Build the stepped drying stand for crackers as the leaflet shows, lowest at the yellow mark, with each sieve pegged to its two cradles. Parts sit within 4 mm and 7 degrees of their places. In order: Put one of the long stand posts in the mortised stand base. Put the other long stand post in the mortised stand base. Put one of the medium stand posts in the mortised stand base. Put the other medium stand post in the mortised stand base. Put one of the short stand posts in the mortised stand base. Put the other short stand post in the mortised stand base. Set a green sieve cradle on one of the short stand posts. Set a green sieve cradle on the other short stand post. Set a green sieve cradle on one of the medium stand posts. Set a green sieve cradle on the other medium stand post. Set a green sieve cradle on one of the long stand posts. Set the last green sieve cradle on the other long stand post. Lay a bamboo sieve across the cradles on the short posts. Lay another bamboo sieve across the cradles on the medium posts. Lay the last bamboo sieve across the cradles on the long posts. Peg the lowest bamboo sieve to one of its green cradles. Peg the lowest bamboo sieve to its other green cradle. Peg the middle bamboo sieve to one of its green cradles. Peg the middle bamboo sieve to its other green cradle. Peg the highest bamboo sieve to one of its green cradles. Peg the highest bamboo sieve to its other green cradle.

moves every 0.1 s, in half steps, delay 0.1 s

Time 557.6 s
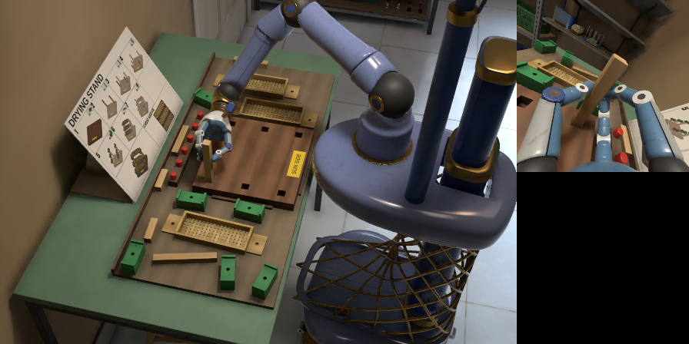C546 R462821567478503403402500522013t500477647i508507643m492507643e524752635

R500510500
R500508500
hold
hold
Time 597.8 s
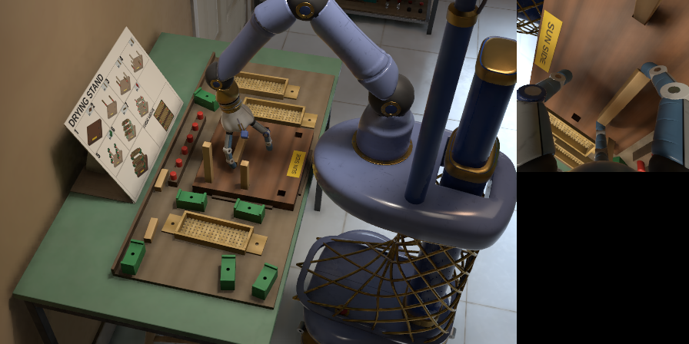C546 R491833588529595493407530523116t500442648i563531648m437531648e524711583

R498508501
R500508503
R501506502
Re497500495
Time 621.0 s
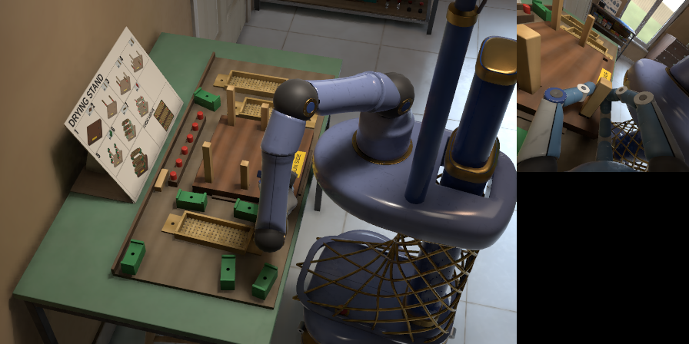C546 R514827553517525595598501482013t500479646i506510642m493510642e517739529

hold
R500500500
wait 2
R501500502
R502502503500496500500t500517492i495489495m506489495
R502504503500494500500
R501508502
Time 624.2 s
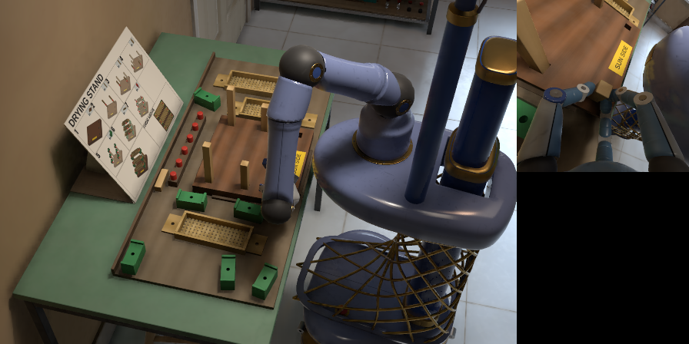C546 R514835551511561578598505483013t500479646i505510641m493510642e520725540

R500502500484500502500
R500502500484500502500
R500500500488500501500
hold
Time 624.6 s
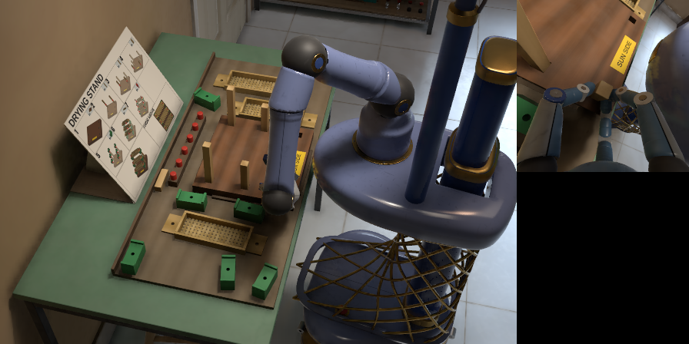C546 R513835551510569572598505482013t500479646i506510641m494510641e521721544

R499502498497500500500
hold
hold
R497500500t500513495i494493496m505494497
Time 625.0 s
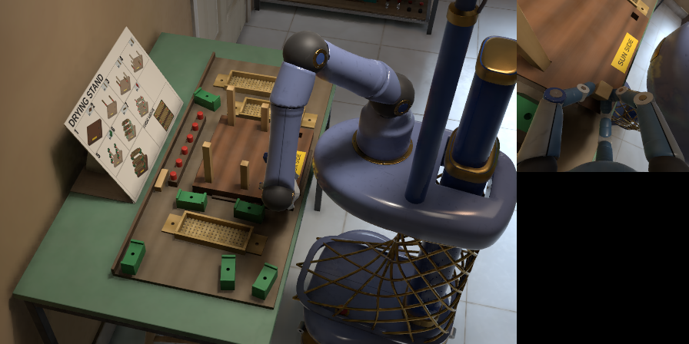C546 R513835551510571570598504482013t500479646i506510641m494510641e522720545

R496500501t500504499i498497499m501497499
Rt500499500i501500500m499500500
Rt500498500i501500500m499500500
Rt500498500i502500500m498500500
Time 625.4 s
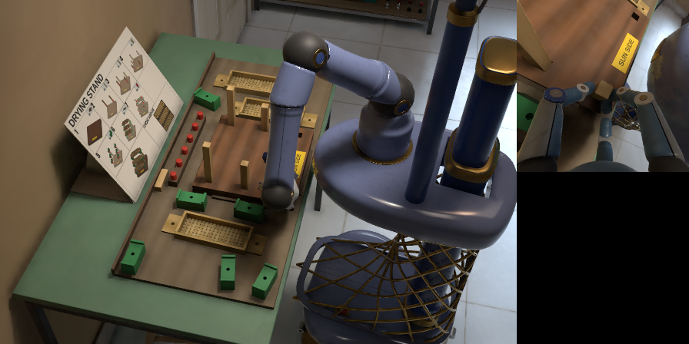C546 R513835551510571570598504482016t500478647i507511642m493511642e522719545

Rt500498500i502501500m498500500
Rt500496500i507502501m493502501
Rt500497500i513503503m488503503
Ri516502504m485503504
R499496498i510501503m489501503
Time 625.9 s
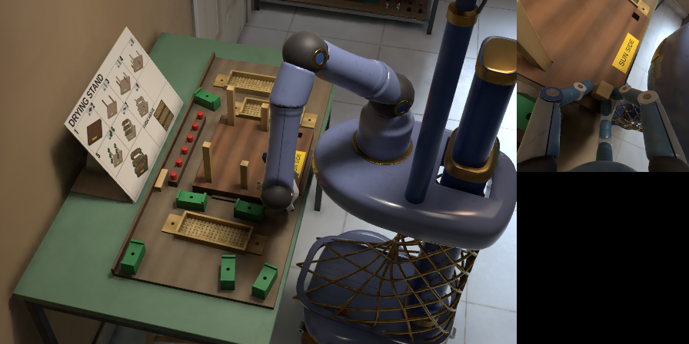C546 R513835551510571570598504482026t500474647i513513643m487513643e521720545

R498476487487500502500m495500502
R497454475476502505500i501500501
R497446478481512511500
R491450484490524517500t500497500i503501500m498501500
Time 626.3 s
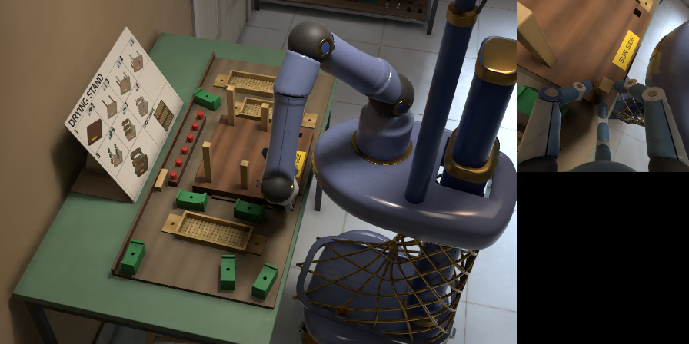C546 R512830548509577563598504481038t500473647i523514646m477514646e526713549

R486454488494530519500t500491500i508504500m493504500
R483456493495532521500t500486500i512507500m488507500
R476458497495532521500t500483500i515508500m485508500
R471460501496532518500t500482500i516509500m484509500
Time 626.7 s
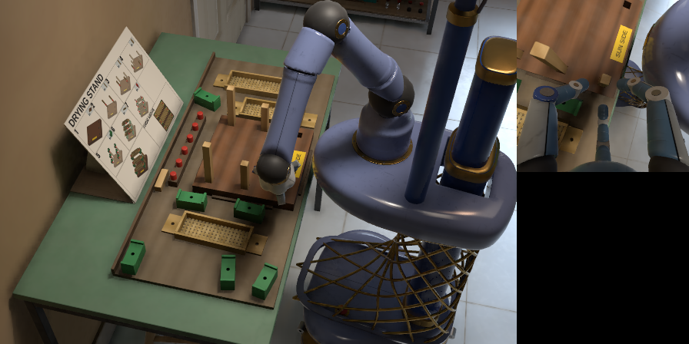C546 R509820545509582556591517461052t500465647i529517646m471517647e533706554

R468464503496534518500i512507500m488507500
R466468504496534518500
R463470507496532518500
R460472509497532517500
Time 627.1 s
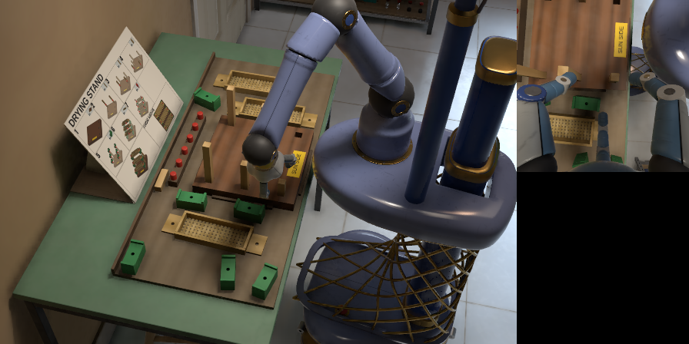C546 R503812545511585551574527439087t500448647i545526647m456526647e537703558

R459476512497534517500
R458480513497534517500
R459482515496534515500
R456484514496534515500
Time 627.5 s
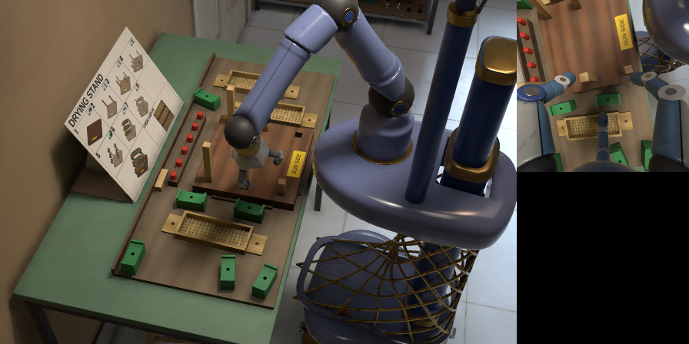C546 R493806547512588546552533421089t500448647i545526647m455526647e537702560

R454484515496534515500
R457486516496534515500
R457488516496534515500
R456488517496534515500
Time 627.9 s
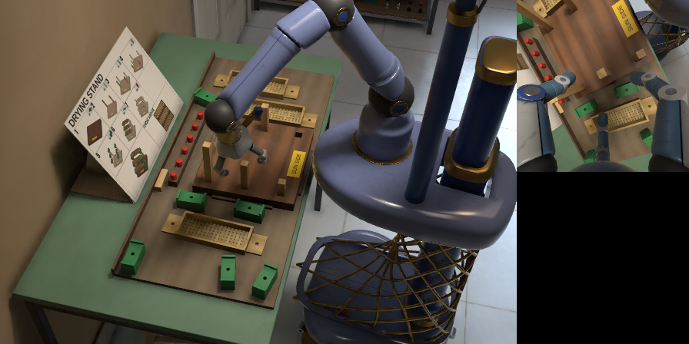C546 R484803551514591540526535410089t500448647i545526647m455526647e535703562

R454488518498534514500
R457490518496536512500
R457492518496536512500
R456492517496534512500
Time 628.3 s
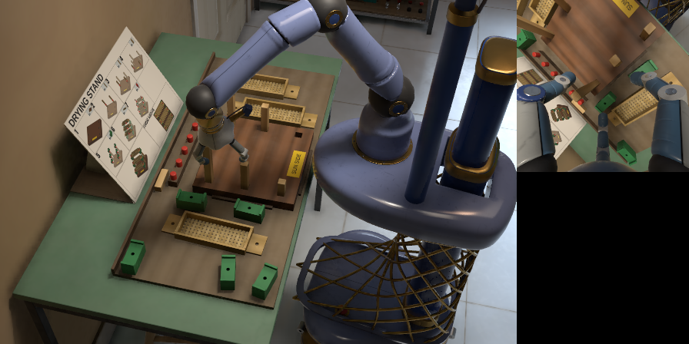C546 R474801554514593533497534406089t500448647i545526647m455527647e531705564

R456494517498536511500
R454494518497536510500
R455496520497536510500
R455500520497536510500
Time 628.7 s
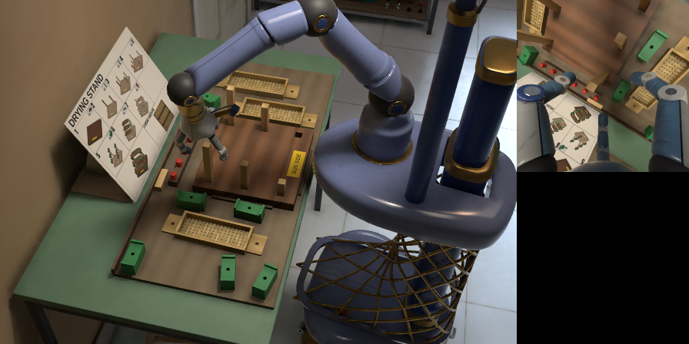C546 R464799558515595528468531410089t500448647i545526647m455527647e526709565

R456504517497536510500
R456508517497536510500
R456512517497536510500
R458516517497536507500
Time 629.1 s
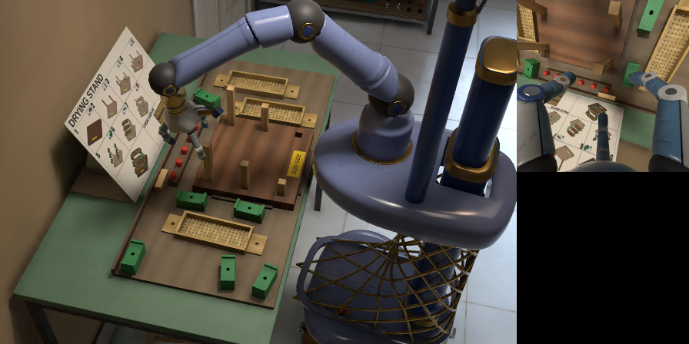C546 R454800562516596521443527423089t500448647i545526647m455527647e520714566

R460520516497538507500
R463526517497538507500
R466530514497536507500
R469534512496536505500
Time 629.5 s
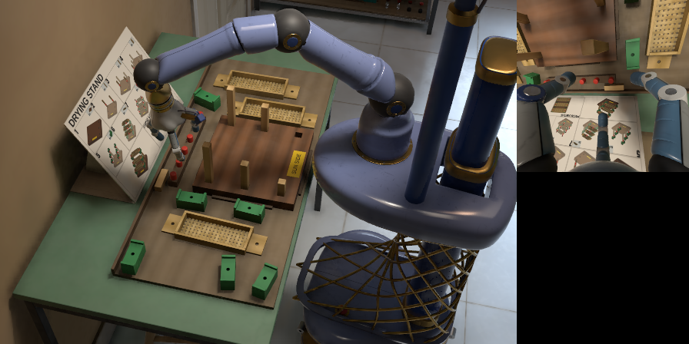C546 R445805565517597515421522442089t500448647i545526647m455527647e513722568

R475538510496538505500
R478542511498538504500
R483544507498536504500
R486546505498536504500
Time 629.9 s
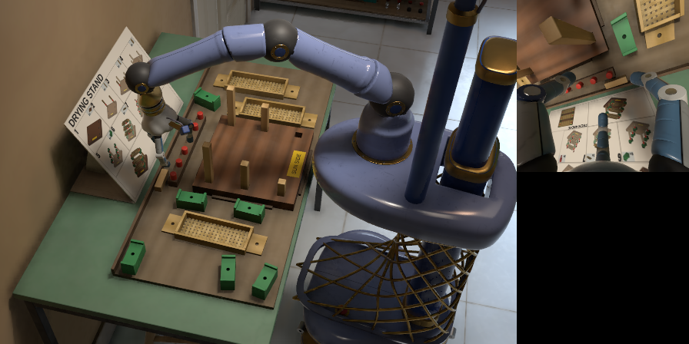C546 R439813568517598508408519467089t500448647i545526647m455527647e507730569

R491546504498538501500
R492546503498538501500
R495548503498538501500
R498548504498536501500
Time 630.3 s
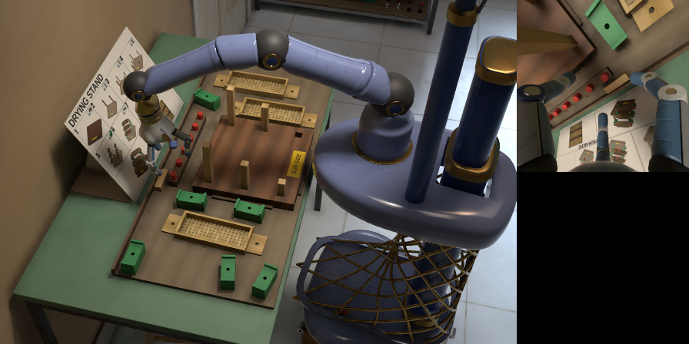C546 R437824568518598502402518495089t500448647i545526647m455527647e503736570

R497544502497532500500
R498538501497528500500
R500522500498516501500
R500506500
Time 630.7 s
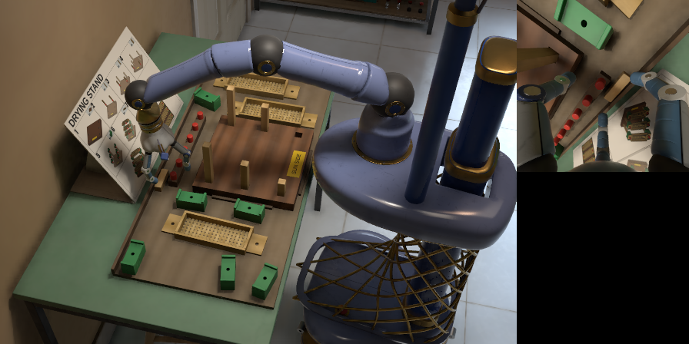C546 R436834569518598497404518519089t500448647i545526647m455527647e501741572

R500498500500500500500
hold
R500500500
hold
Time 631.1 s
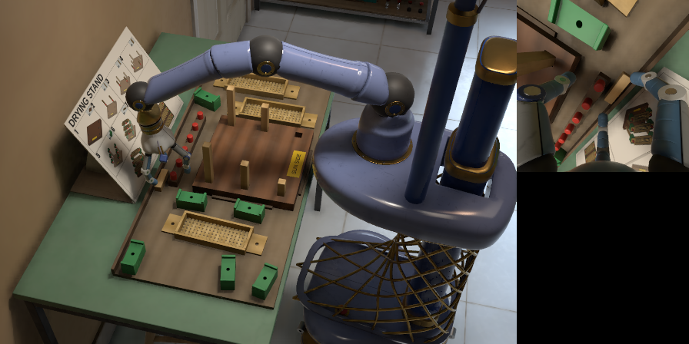C546 R436834569518598496404518521089t500448647i545526647m455527647e501742572

hold
R502516499501502502500
R502532496
R500536497
R500534500
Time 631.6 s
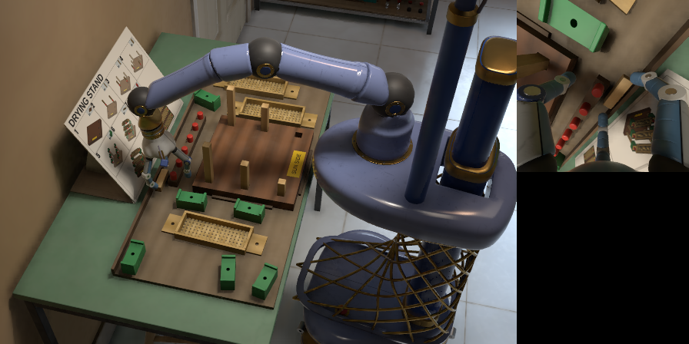C546 R436839568517598496404518522089t500448647i545526647m455527647e500743571

R501526502
R500518500
R500510500
hold
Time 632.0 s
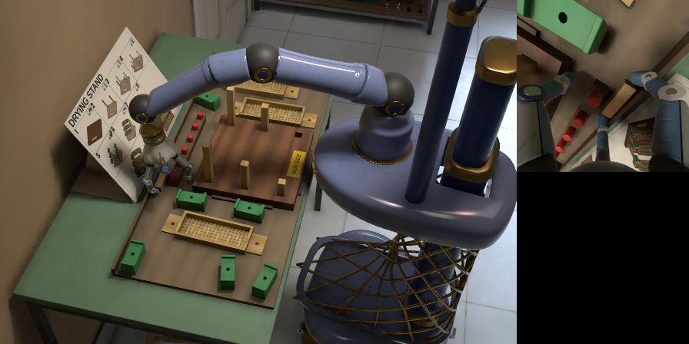C546 R437844568517598496404518522089t500448647i545526647m454526647e499746571

hold
Rt500503500i498498500m503500500
Rt500508500i493496500m507497500
Rt500512500i490494500m511495500
Rt500512500i490494500m510494500
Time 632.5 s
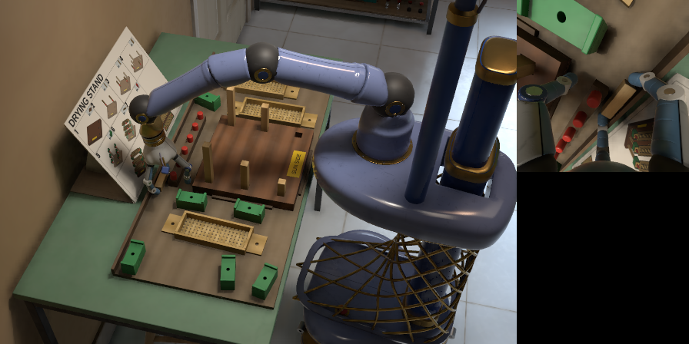C546 R436844568517598496404517522080t500452647i542524647m458524647e499746571

Rt500500499i498499500m502499500
Rt500500499i494498499m506498499
Rt500503499i489496498m511496498
Rt500507499i486494497m514494497
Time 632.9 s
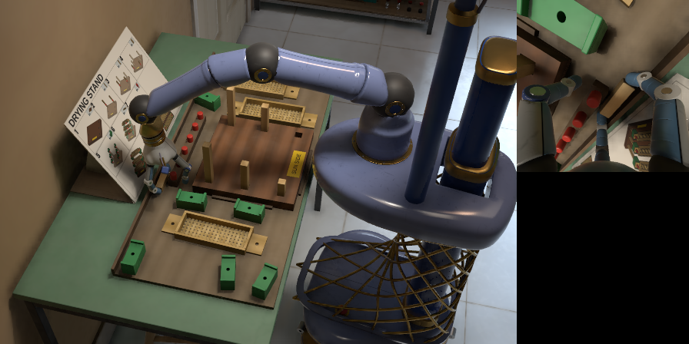C546 R436845568517598496404517522074t500458646i541521647m459521647e499746571

hold
hold
hold
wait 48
R500474500
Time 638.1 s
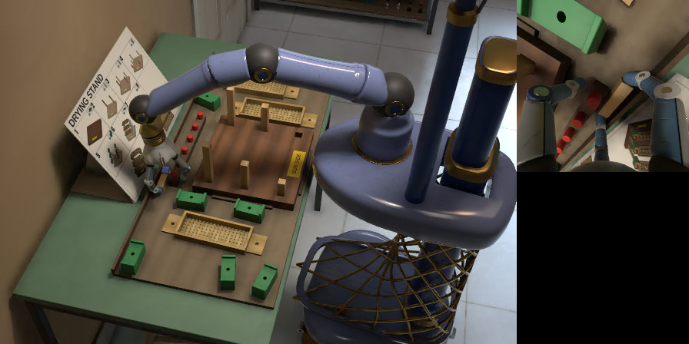C546 R436845568517598496404517522067t500464645i541518646m460518646e499746571

R500448500500502500500
R503424500500506500500
R503406500500510500500
R504398502500512500500
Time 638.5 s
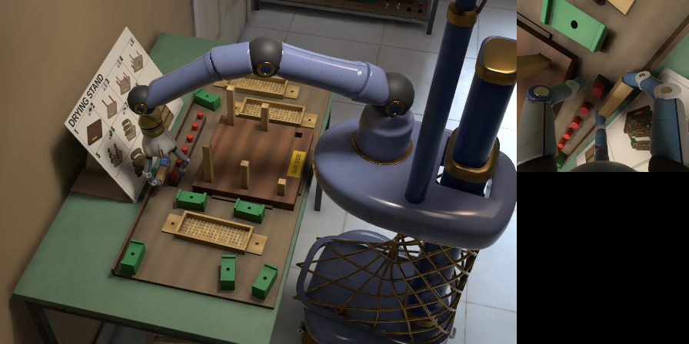C546 R436834568517599496404517524067t500464645i541518646m460518646e501741572

R507398503500512500500
R515400507500512497500
R527404510500512497500
R547422518500512500500
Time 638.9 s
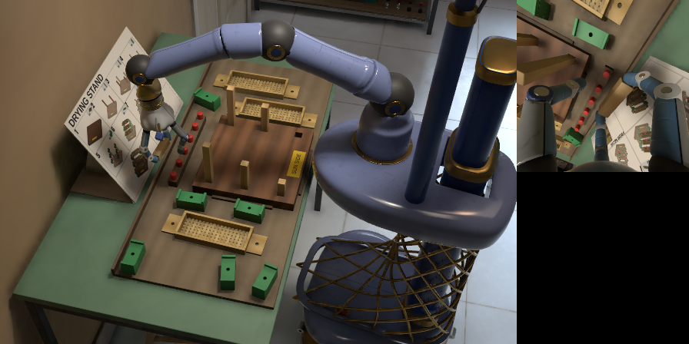C546 R438812569516599495407517533067t500464645i541518646m460518646e507729572

R570446526500512500500
R584482531499512498500
R588516534500512497500
R588540534500512497500
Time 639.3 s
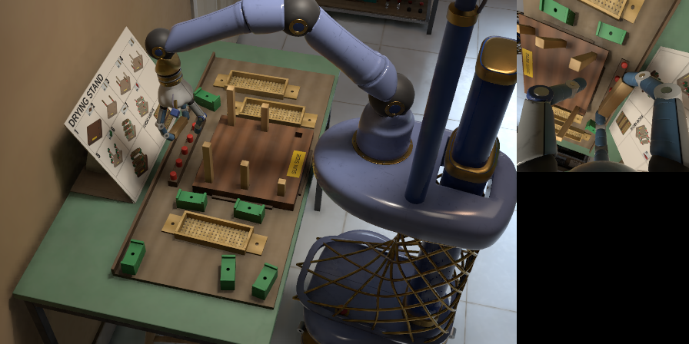C546 R452800574515599493410516542067t500464645i541518646m460518646e521713574

R585550533500512497500
R579556532500512497500
R574562528499512498500e522488504
R570568526500512500500
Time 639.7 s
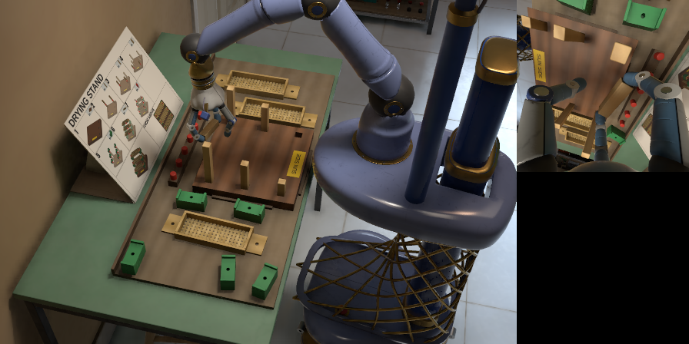C546 R471811581515599492415517550067t500464645i541518646m460518646e530705577

R563572524502510499500
R548572520500510497500
R532566514500510500500
R519554509500508500500
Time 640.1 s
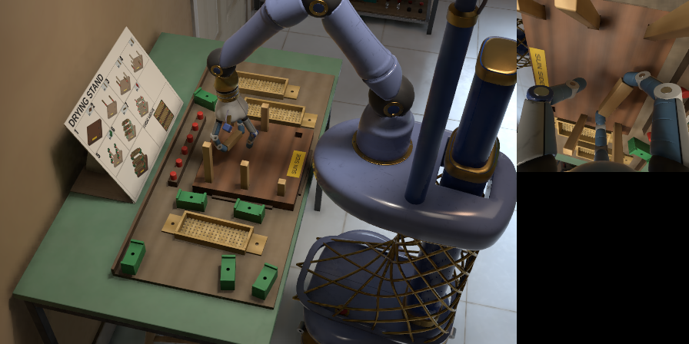C546 R484826586515598490420518557067t500464645i541518646m460518646e530706578

R510538503500504500500
R503520500
hold
hold
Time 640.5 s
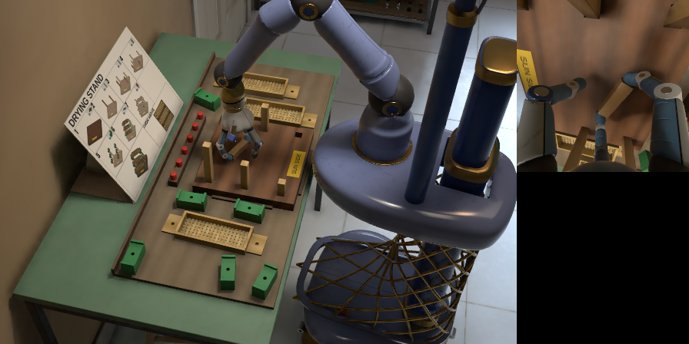C546 R487835587514598490422518560067t500464645i541518646m460518646e526709580

hold
R500500500
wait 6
R500502500
R500506500
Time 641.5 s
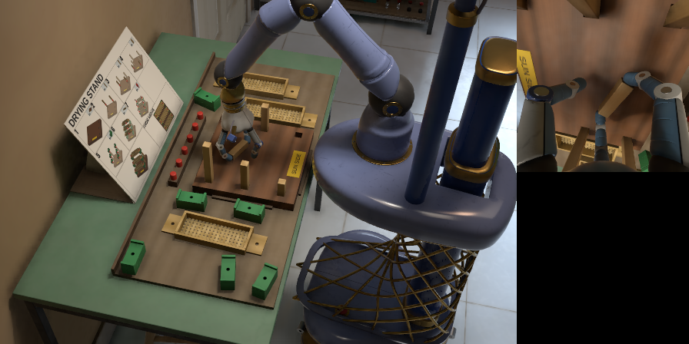C546 R487835587514598490422518560067t500464645i541518646m460518646e526709580

R500510500
R502510499
hold
R500502500
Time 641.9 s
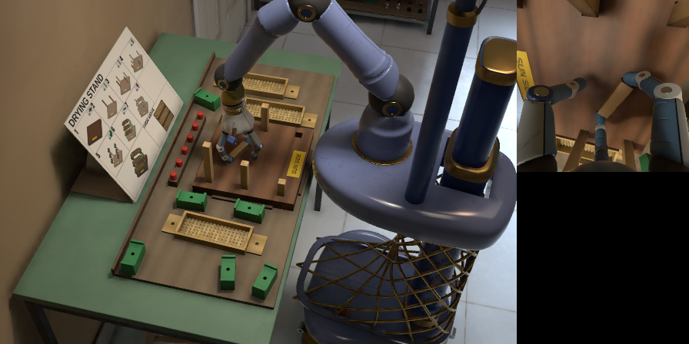C546 R487837587514598490422518560067t500464645i541518646m460518646e525710580

R500500500
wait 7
Ri488497499m512497499
Rt500498500i490498499m510498499
R500498500t500492501i497502500m503502500
Rt500485502i504506501m496506501
Rt500485501i506507500m494507500
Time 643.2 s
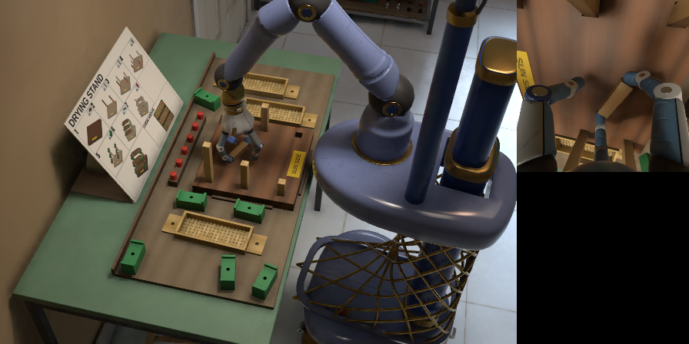C546 R487837587514598490422518560071t500460646i541519646m459518646e525710580

Ri505508500m494508500
Ri503505500m497505500
Ri501502500
hold
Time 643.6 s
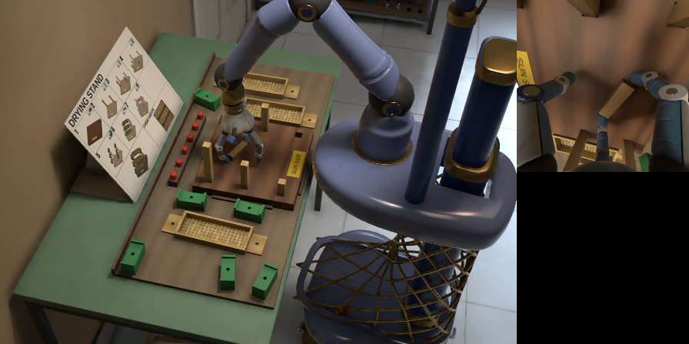C546 R487837587514598490422518560090t500447646i546527646m454526647e525710580

R501496502
R501478502m501501500
R497458502501500502500m501500500
R481448504507500510500
R466454507513500518500t500503500i497499500m502498500
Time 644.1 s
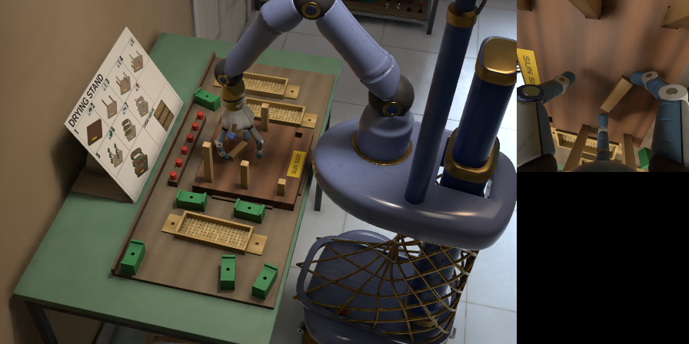C546 R487832587514599490422517560090t500447646i546526646m454527647e528707579

R466480504513500518500t500509500i492496500m507496500
R473504504510500515500t500512500i489494500m510494500
R485508503t500512500i490494500m510494500
R496504501502500503500t500512500i490494500m510494500
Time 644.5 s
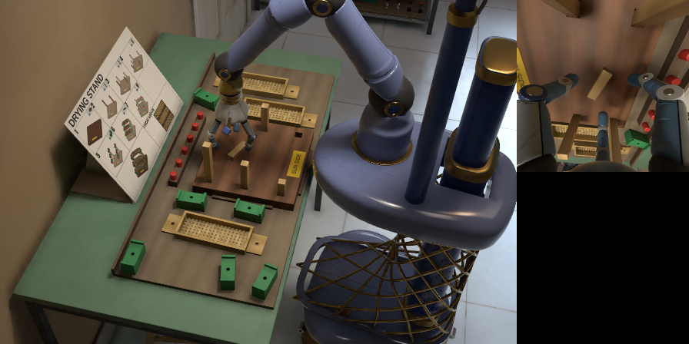C546 R480827589501600499421502561076t500455647i540523646m460524647e532704576

R500500500t500512500i490494500m510494500
Rt500502500i497498500m503498500
Rt500505499i493496498m508495498
Rt500502500i497498500m503498500
